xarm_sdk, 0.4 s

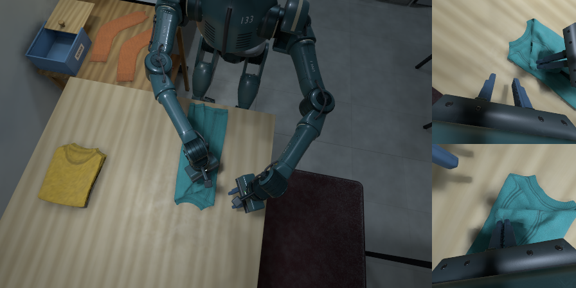R 617 70 21, 19 22 -96, 77 -64 0, 4. L 671 186 80, 23 -37 -90, -85 -52 -1, 36. Base. Camera 774 118 884, -33 -6 -94, -28 96 4
right.set_servo_cartesian([617.4, 69.6, 20.8, -179.9, -16.9, 50.1])
right.set_gripper_position(32)
left.set_servo_cartesian([670.9, 185.7, 79.8, -179.7, -26.1, -58.8])
left.set_gripper_position(279)
base.move(0.0, 0.0, 0.0)

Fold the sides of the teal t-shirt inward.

right.set_servo_cartesian([618.1, 68.2, 22.3, -180.0, -16.8, 50.0])
right.set_gripper_position(0)
left.set_servo_cartesian([671.3, 185.7, 79.3, -179.7, -26.1, -58.8])
